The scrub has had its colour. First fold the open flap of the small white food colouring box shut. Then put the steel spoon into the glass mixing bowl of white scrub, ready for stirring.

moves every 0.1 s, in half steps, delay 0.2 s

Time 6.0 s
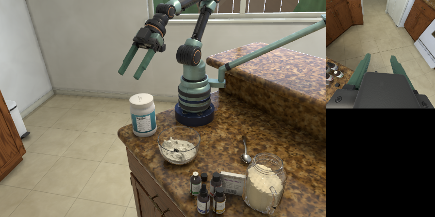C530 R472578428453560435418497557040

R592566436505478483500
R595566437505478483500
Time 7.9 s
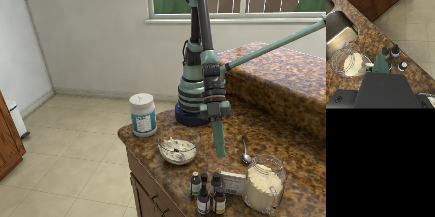C530 R534622389504575435405523520000

R541558485513490501500
R542564484513490501500
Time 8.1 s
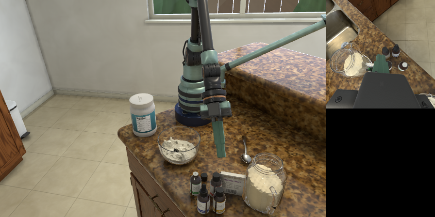C530 R535623388505577436404522519000

R526562481508494501500
R508554482
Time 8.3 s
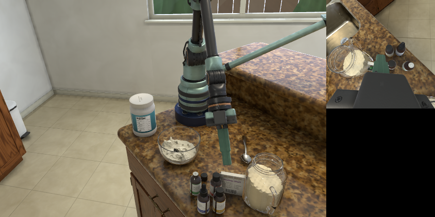C530 R539629387507580440404521517000

R499540487
R500524496
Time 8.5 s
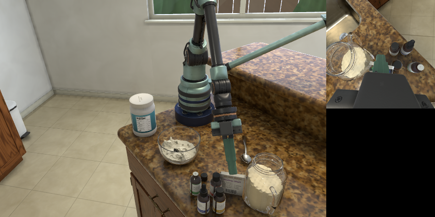C530 R542636385508582443403520515000

R501506507
R505494518
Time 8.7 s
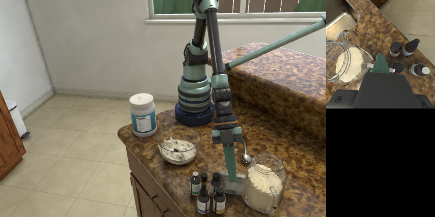C530 R542640383507582443403519515000

R508488521500498500500
R507488523
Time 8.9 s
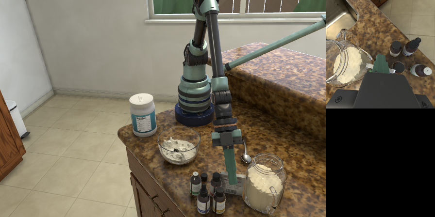C530 R542642384508582443403520515000

R507494523502498501500
R507500523502498501500
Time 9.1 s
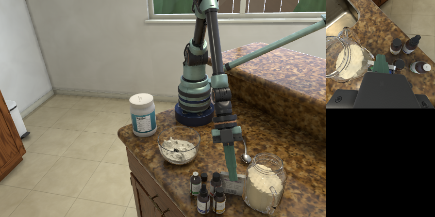C530 R543641386508582443403520515000

R506506520500498500500
R504510515500498500500
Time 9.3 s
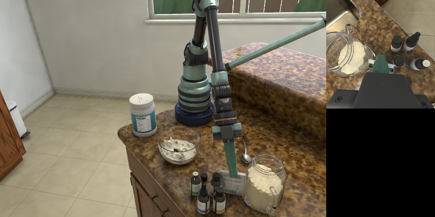C530 R543640388509582443403520514000

R503514508
R502514505
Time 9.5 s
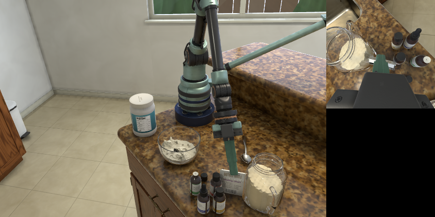C530 R544640391509582443403520513000

R503510503
R502504501
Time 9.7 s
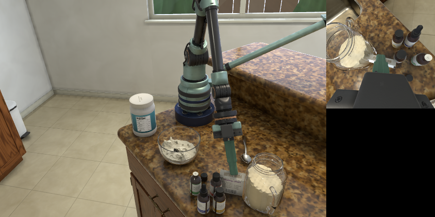C530 R544642391509582444403520513000

hold
hold
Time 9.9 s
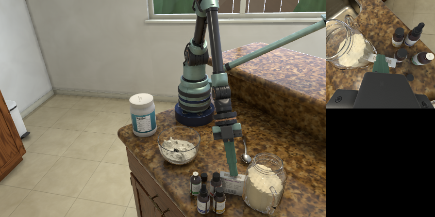C530 R545643392509582444403520513000

R496478524
R494456552502500501514
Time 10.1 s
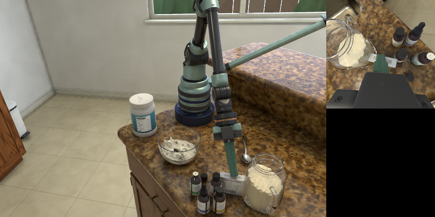C530 R545643392509582444403520513000

R499450576511498500508
R506458595522498501517
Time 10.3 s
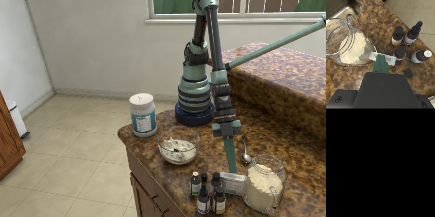C530 R544640395509582444403520513000

R515476609534498502500
R524496615542498503523
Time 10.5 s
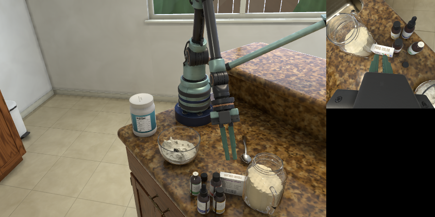C530 R544635404509585448403519513006

R536512616546498505500
R547520611545498507510
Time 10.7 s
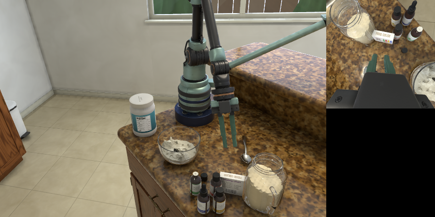C530 R546633415509591459402516514028

R561528590535496505500
R570534568523496503506
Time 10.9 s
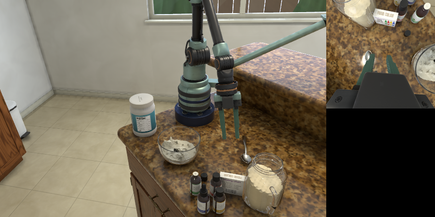C530 R549634427508596474402512516039

R570534550513498501500
R562530534507498499500
